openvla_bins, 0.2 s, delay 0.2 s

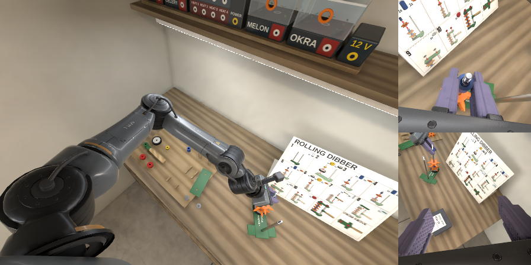R 535 340 98, -9 -15 98, 85 -52 0, 94. L 280 245 628, 70 44 55, -2 79 -61, 21. Base. Camera 838, 0 -61 -79

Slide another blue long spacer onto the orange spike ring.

128 128 128 128 128 128 255 128 140 144 128 128 128 24 128 128 128
